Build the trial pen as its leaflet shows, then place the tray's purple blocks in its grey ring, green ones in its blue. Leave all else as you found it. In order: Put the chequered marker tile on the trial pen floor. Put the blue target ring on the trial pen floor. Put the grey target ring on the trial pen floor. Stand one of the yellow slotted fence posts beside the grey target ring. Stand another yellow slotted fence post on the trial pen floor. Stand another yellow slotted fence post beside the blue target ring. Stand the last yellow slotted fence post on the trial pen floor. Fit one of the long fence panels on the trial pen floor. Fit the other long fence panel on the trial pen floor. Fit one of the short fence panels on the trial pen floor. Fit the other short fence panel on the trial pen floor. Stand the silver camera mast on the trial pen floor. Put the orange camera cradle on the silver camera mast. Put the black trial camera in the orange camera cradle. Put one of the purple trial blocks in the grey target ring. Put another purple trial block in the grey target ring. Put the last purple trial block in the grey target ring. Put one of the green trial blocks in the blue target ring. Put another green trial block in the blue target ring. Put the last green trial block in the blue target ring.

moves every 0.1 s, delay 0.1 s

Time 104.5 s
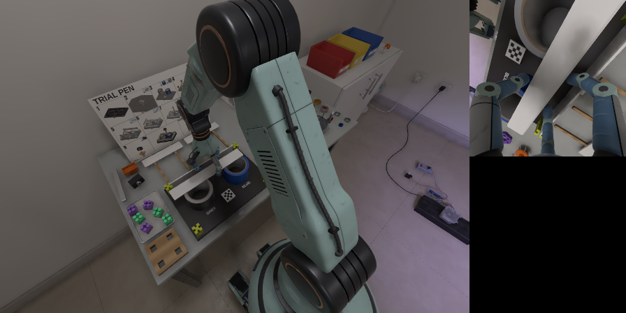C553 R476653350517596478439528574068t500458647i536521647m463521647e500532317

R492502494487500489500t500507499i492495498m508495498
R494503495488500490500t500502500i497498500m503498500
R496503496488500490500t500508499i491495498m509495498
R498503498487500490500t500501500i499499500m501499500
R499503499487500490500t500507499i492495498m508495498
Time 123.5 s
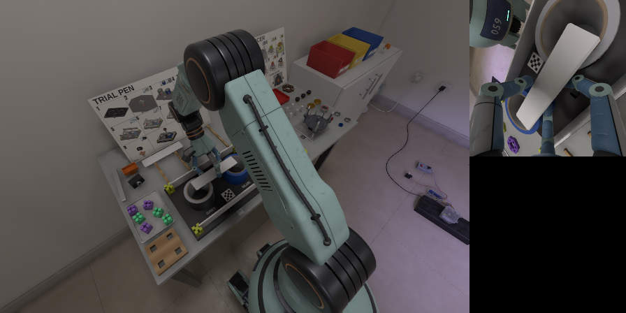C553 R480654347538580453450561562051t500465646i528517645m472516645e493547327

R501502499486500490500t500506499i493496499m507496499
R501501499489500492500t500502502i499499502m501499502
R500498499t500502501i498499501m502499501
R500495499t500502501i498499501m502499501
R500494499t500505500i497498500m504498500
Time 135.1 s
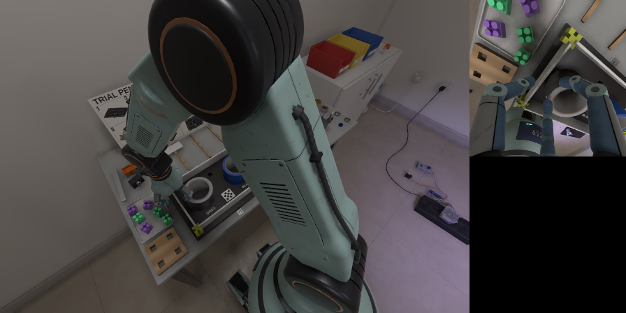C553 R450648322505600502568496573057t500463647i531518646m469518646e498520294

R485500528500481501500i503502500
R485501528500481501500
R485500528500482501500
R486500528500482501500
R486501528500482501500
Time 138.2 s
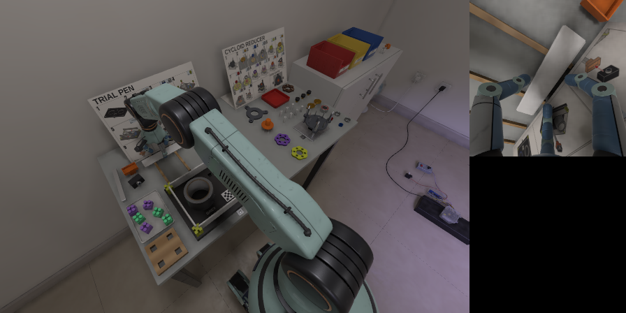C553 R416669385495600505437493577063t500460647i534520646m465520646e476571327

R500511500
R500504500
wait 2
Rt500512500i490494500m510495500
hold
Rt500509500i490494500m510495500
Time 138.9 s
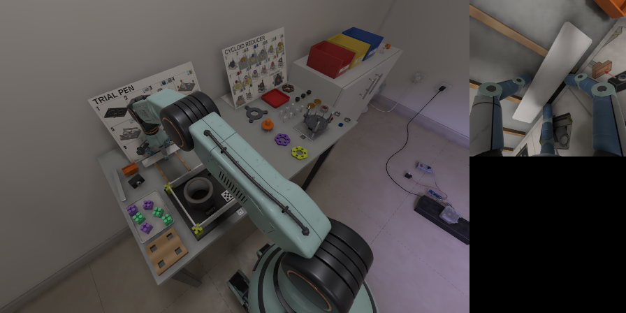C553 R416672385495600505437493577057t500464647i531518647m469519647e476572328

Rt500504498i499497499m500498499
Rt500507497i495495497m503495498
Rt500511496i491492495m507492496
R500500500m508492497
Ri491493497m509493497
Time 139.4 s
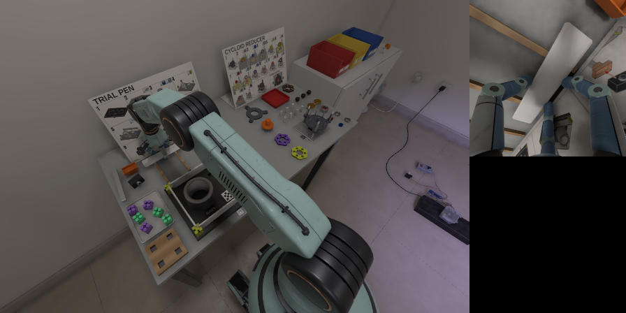C553 R416672385495600505437493577052t500464647i527518646m472518646e476573328

hold
hold
R500493500i494492498m505494498
R502484499
R509476494
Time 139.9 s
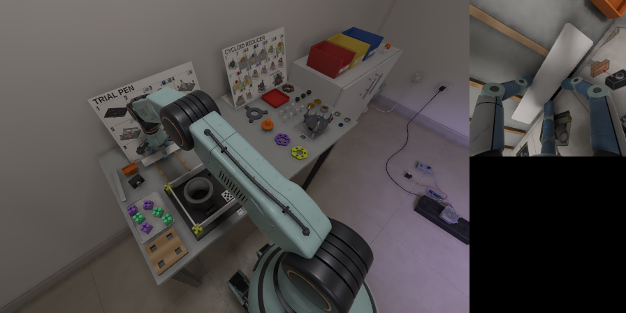C553 R417669384495600505437493577049t500464647i525518646m475517645e476570327

R518473489
R529477483
R538483478499500499500i495491497m504493498
R543485475
R542486474
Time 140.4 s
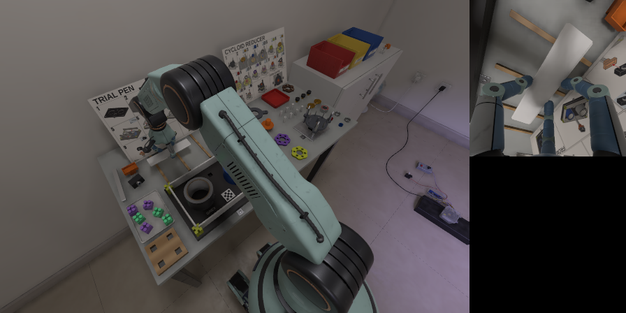C553 R433658375495600505437493577049t500464647i525518645m474517645e486547321

R543486474
R543487475
R542487475499500499500
R542487475i496491498
R542486475499500498500
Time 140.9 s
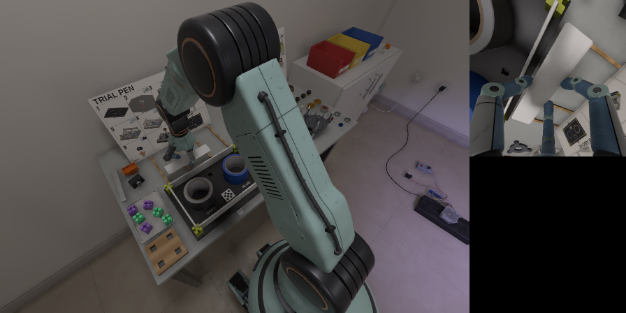C553 R457651361495600505437493577049t500464647i525517645m474517645e500528311

R541486475
R539488476
R536491478498500499500
R527501484i495491498m503493499
R518511490
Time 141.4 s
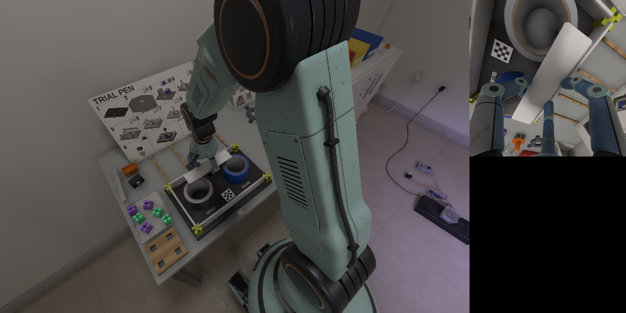C553 R476647349496600504437495577049t500464647i526517646m475517645e511517302

R509515495
R503513498
R500508500
hold
R500500500
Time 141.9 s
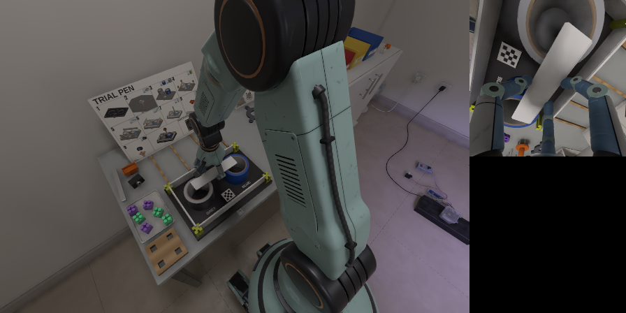C553 R479652347497600503437495577049t500464647i526517646m474517646e510519304

hold
Ri496490497m502493498
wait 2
Rt500506499i498496499m501497500
Rt500501500i500501500m500500501
Rt500498500i502502500m498501500
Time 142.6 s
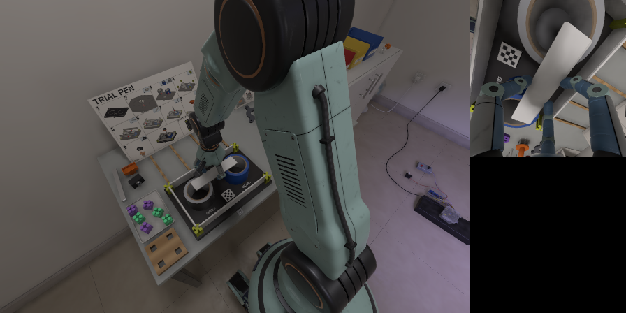C553 R479652347497600503437495577050t500463647i526517646m474517646e510519304

Rt500496500i504502501m496502500
Rt500493500i509503501m491504500
Rt500495499m491504500
Rt500499499i506502500
Rm497501501
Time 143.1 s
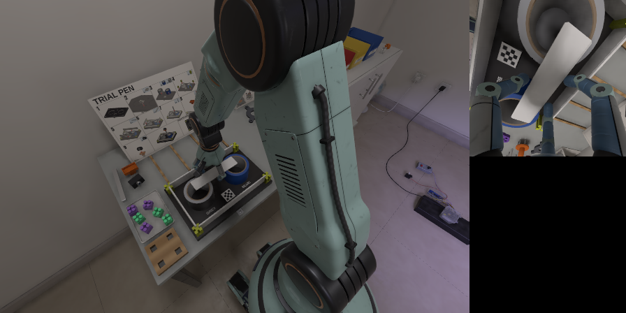C553 R479652347497600503437495577065t500456647i533520647m467520646e510519304

R499502501497500498500
R499504501492500493500i501500500
R499505502488500490500
R499504502487500489500
R500502501487500489500
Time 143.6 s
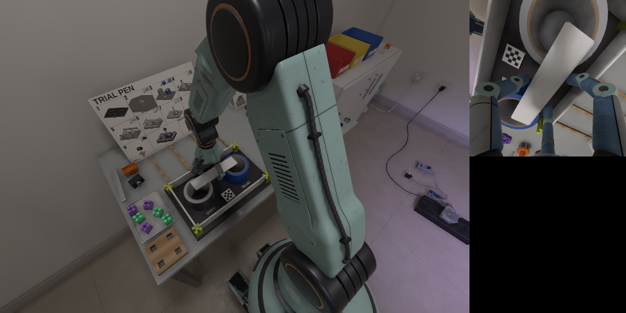C553 R479653347507599491437512577068t500457646i536521646m464521647e505525311

R500502501486500489500
R500502501486500489500t500502500i497498500m503497499
R500503501487500489500t500506499i493496499m508495498
R500503500487500489500t500502500i498498500m503498499
R500503500487500489500t500508499i491495498m509495498
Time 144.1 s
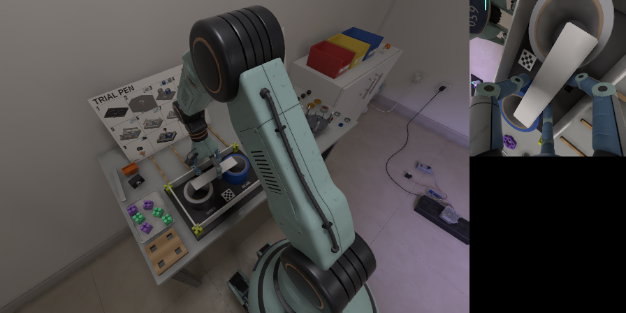C553 R479654347527590466443543570059t500461646i532519646m468518646e497537321

R500503500486500489500t500500501i500500501m500500501
R501502500486500489500t500505499i493496498m506496499
R501502499487500489500t500503501i500500501m500500501
R501502499487500489500t500505499i494497499m505497499
R500501499490500491500t500502501i498499501m502499501
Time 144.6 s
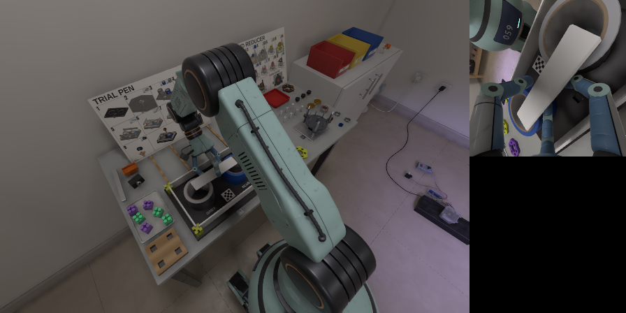C553 R480654346542574447453568557049t500466646i527516645m473515645e491550328

R500498500495500495500t500504501i497498501
R500495500t500503501i498499501m502499501
R501494499t500505500i497498500m503498500
R501494499t500506500i496498500m504498500
R500495499t500506500i496498500m504498500
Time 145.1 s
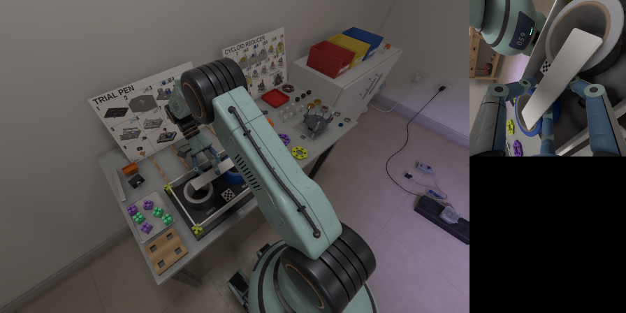C553 R480652346548565441459576550039t500472647i523514646m476513646e489555331

R500495499t500505500i496498500m504498500
R501495499t500506500i496498500m504498500
R501496499t500505500i496497500m504498500
R501496498t500505500i496497500m504498500
R501497498t500505500i496497500m504497500
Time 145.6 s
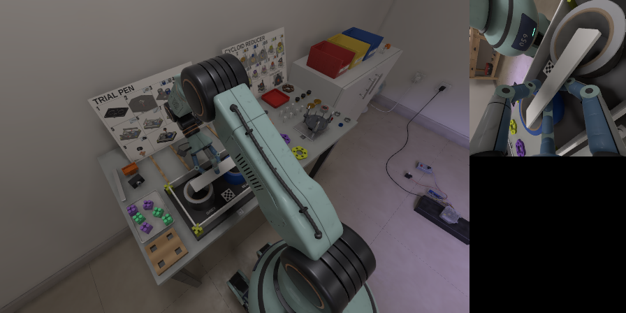C553 R480650345548565441459576550025t500481647i518511647m482511646e490553330

Rt500505500i496497500m504497500
Rt500505500i495497500m504497500
Rt500505500i495497500m504498500
Rt500505500i495497500m504498500
Rt500501500i495497500m505497500
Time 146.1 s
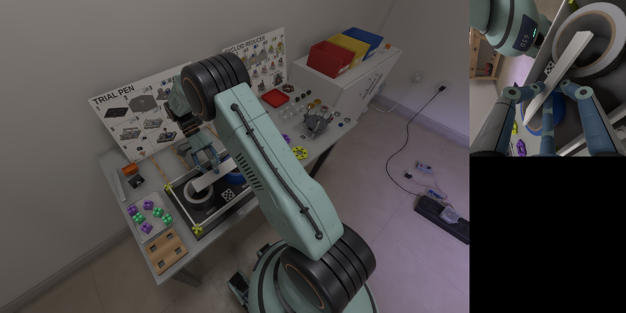C553 R481649345548565441459576550013t500487647i513508647m486508647e490553329

Rt500500499i498499499m505497500
Rm506496499
Rm506496499
Rt500505498i495496497m505497497
Rt500511495i487492493m511493493
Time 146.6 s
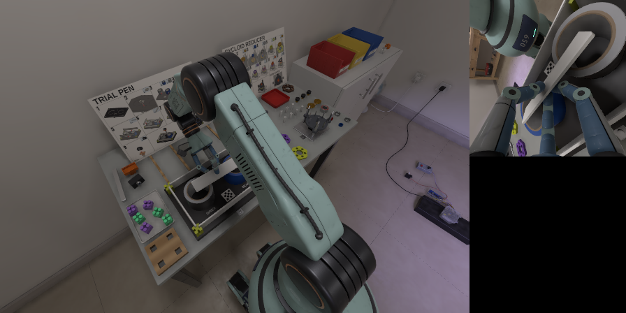C553 R481649345548565441459576550008t500486647i510507647m492505648e490553329

Rt500517491i481488487m516489487
Rt500518490i482488487m517488487
Ri484488488
Ri485488489m515488488
R500496500
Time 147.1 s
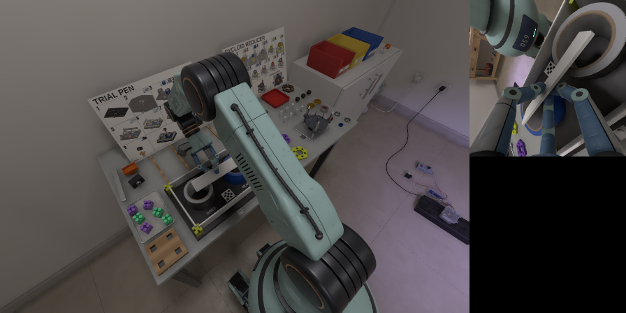C553 R481649345548565441459576550002t500488646i506505645m494505646e490553329

R500488500
R502482501500499502500
R504481502499497504500
R506484504499495507500
R509490506500492511500i486487490m515487489
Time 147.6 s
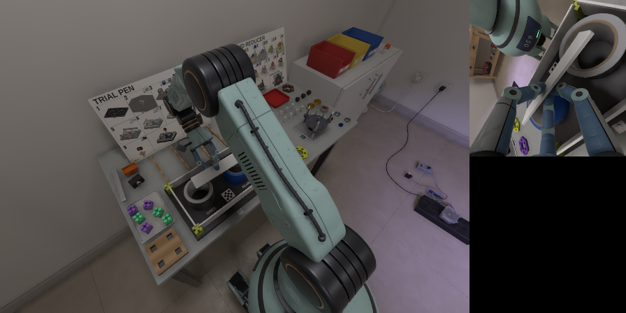C553 R482642346547567442454575549002t500488646i506505645m494505645e493546327

R511493507500489513500
R512494507500488514500
R512494507501488514500
R512494508501488514500
R512494508501487514500i487487489m514486488
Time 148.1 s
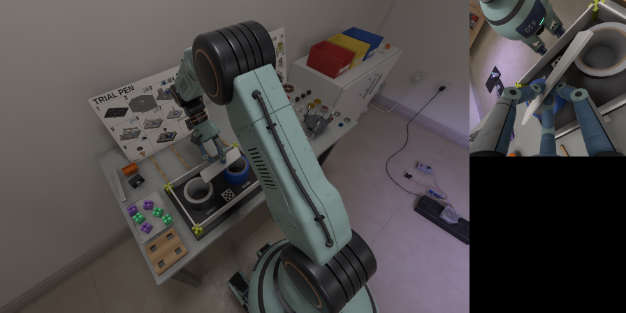C553 R488639350540578452428559537002t500488646i506505645m494504646e501536322

R512495507501486513500
R512496507502486512500
R512497507502486512500
R512498507502486512500
R512498507503485511500
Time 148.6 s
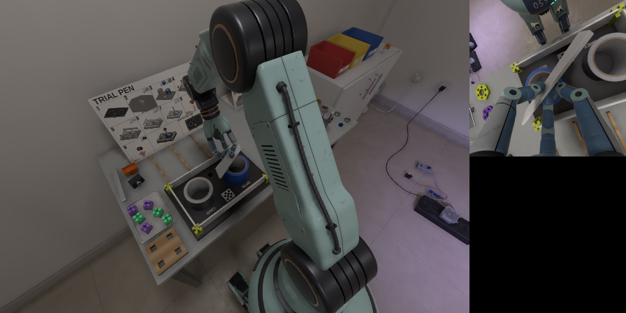C553 R494637354530588463409538517002t500488647i506504645m494504646e508528317

R512499507504485511500t500518490i488486490m513486488
R512499507504485511500
R513500508504485510500
R512501508504484509500
R512503507504484509500
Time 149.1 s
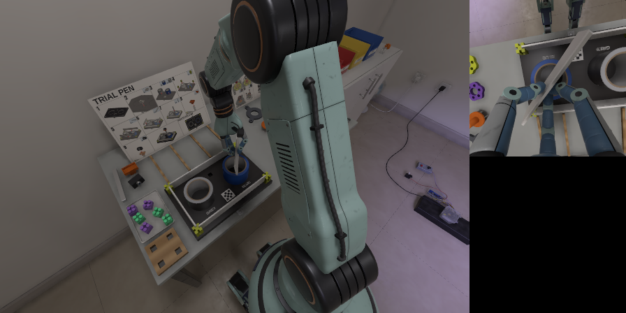C553 R500637358520595477402519491002t500488647i506504645m494504646e515522312

R512504506504484509500
R513505507505484508500
R513506507506484508500
R512508507506484508500t500519489i489487491m512486489
R512508507506484507500
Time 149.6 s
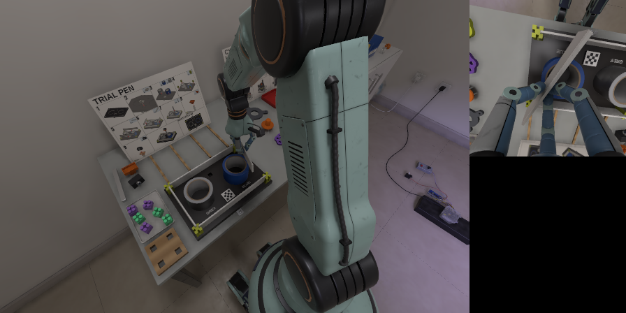C553 R507640362509599490407505463002t500488647i506504645m494504646e520518309

R512508507507484506500
R511508506507485506500
R509511505505488505500
R507517504504491503500
R505520502503494501500
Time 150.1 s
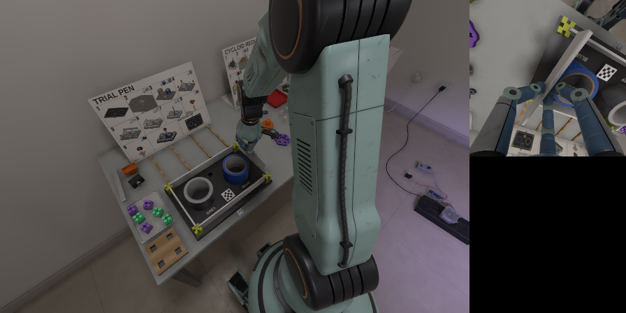C553 R512645366500600502419501441002t500488647i506504645m494504646e523518309

R502518501i490486491m511485490
R500512500
hold
R500501500500500501500
hold
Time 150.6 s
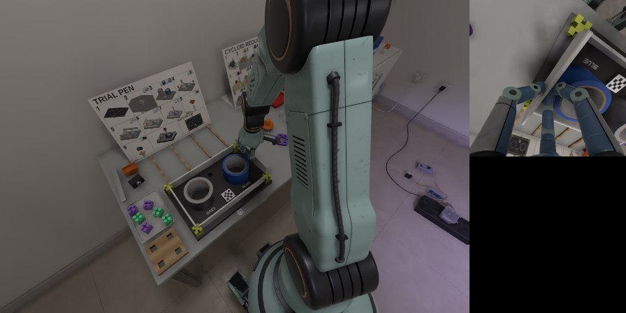C553 R513652367499600504422502437002t500488647i506504645m494504646e523521313

R500500500500500500500
hold
Rt500520488i491486492m510485490
hold
hold
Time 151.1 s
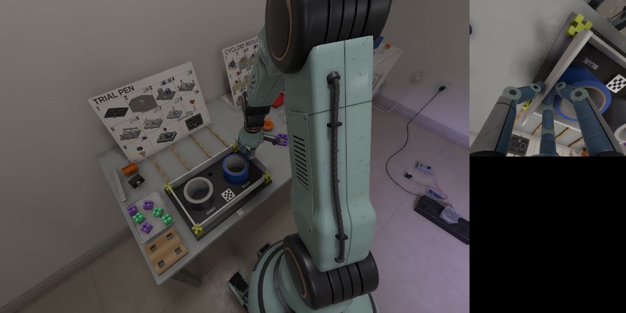C553 R513652367499600504422501437002t500488647i506504645m494504646e523521313

R501500499497499500500
R501500499494499500500
R501501500495499500500
R501501500496499499500
R500502500
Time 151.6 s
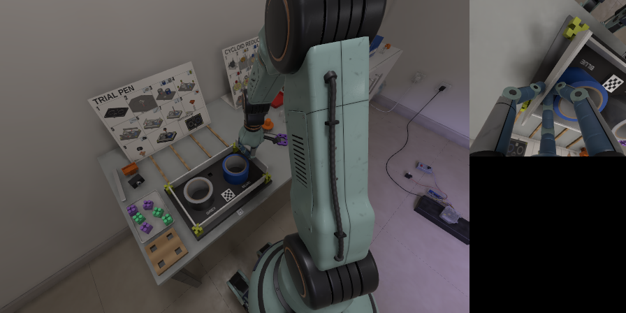C553 R513653366499600498423497436002t500488647i506504646m494504646e523522316

R500503500498500499500
R500504500
R499504501i492486492m509485491
R498504502501500500500
R498503502502500501500
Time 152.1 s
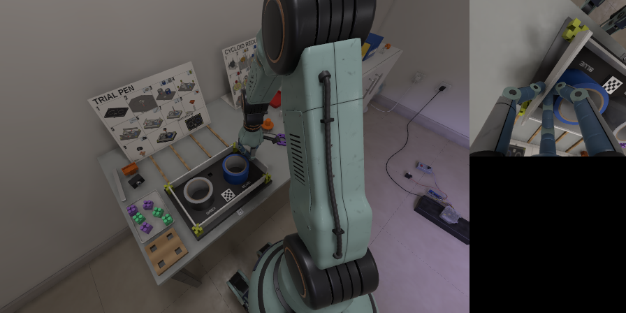C553 R513654367500600495423497436002t500488647i506504646m494504646e522524318

R499503501502501502500
R500502500
R500501500501500501500
R500500500501499501500
R501501500501499501500
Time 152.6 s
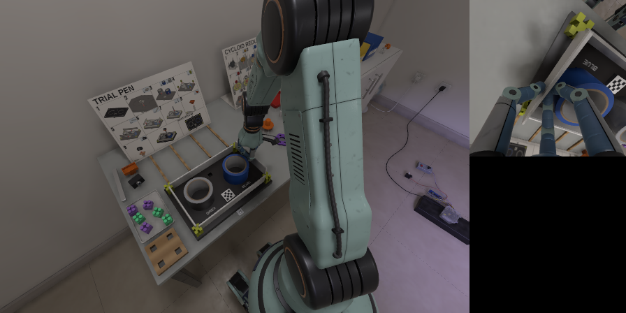C553 R513656367498600498423497436002t500488647i506504646m494504646e522524318

R501502500501499501500
R500502500
R500503499501501501500
R500503499
R501502499501500501500
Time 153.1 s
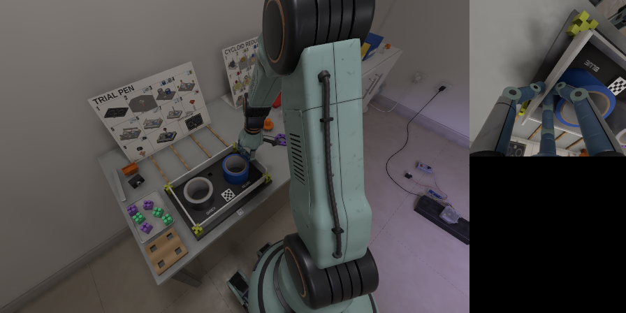C553 R513657367496600499423497436002t500488647i506504646m494504646e523524318

hold
R500501500501500500500
R500500500
Rt500521487
hold
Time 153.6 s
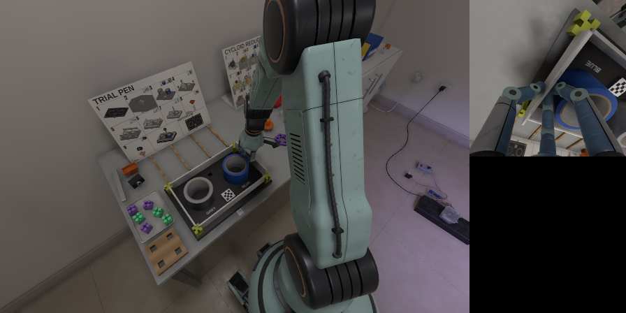C553 R513657367496600501423497436002t500488647i506504646m494504646e523524318

hold
R500505500499500501500
R500511500
R500513500499500501500
R500511500
R500506500500500501500
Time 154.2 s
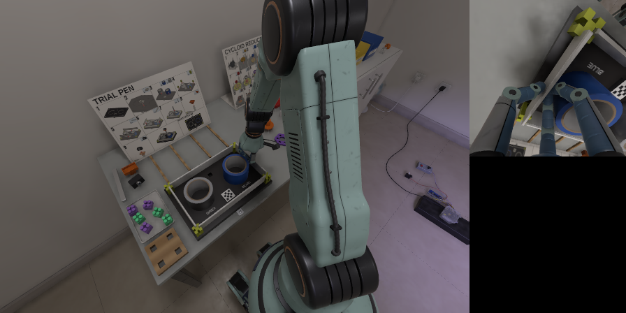C553 R513661367494600499423495436002t500488647i506504646m494504646e522526321

R500502500t500516491i494490495m507489494
Rt500506497i498496498m502496498
Rt500499500i501500500m499500500
Rt500497500i503501500m497501500
Rt500495500i504502500m496502500
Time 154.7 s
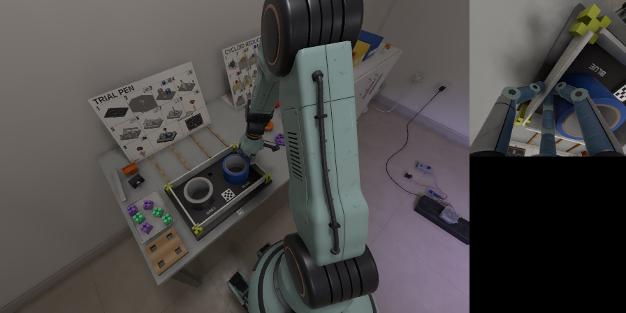C553 R513662367494600500423495436005t500486647i507505646m493505646e522527322

hold
Rt500498500i503501500m497501500
Rt500501500i503501500m497501500
Ri503501500m497501500
Ri503501501
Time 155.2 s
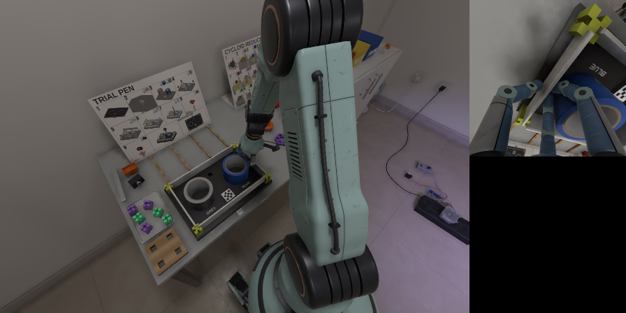C553 R513662367494600500423495436013t500483647i511507646m489507646e522527322

Ri502501501m498501501
hold
hold
R500492500
R500483500
R500473500
